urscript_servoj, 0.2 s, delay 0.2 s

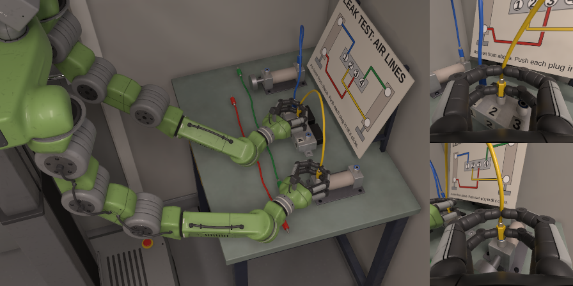R joints 18 0 32 56 107 -56 12, 701 -204 108, 87 50 1, 50 -87 1, 0, tips 19 -8 130, 18 7 131, -18 11 130, -18 -13 130. L joints -31 28 26 17 59 72 3, 739 53 88, 88 47 0, 47 -88 1, 0, tips 18 9 131, 18 -6 131, -18 -12 130, -18 12 130. Torso joints 717. Base. Camera 262 -998 1316, 11 62 -77, 96 -26 -6
servoj([0.3133, 0.0015, 0.5667, 0.9710, 1.8661, -0.9765, 0.2059]) # right
rq_move(255) # right
set_thumb([0.019, -0.008, 0.130]) # right
set_index([0.018, 0.007, 0.131]) # right
set_middle([-0.018, 0.011, 0.130]) # right
set_ring([-0.018, -0.013, 0.130]) # right
servoj([-0.5391, 0.4849, 0.4501, 0.2947, 1.0236, 1.2503, 0.0532]) # left
rq_move(255) # left
set_thumb([0.018, 0.009, 0.131]) # left
set_index([0.018, -0.006, 0.131]) # left
set_middle([-0.018, -0.012, 0.130]) # left
set_ring([-0.018, 0.012, 0.130]) # left
set_torso([0.717])
set_base([0.000, 0.000, 0.0000])

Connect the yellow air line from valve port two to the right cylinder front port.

servoj([0.3145, -0.0110, 0.5750, 0.9794, 1.8559, -0.9780, 0.2211]) # right
set_thumb([0.019, 0.010, 0.116]) # right
set_index([0.018, -0.020, 0.109]) # right
set_middle([-0.018, -0.012, 0.112]) # right
set_ring([-0.018, 0.013, 0.110]) # right
servoj([-0.5394, 0.4619, 0.4699, 0.3025, 1.0279, 1.2499, 0.0441]) # left
set_thumb([0.018, -0.008, 0.117]) # left
set_index([0.018, 0.020, 0.109]) # left
set_middle([-0.018, 0.013, 0.112]) # left
set_ring([-0.018, -0.013, 0.112]) # left
set_base([0.000, 0.000, -0.0002])
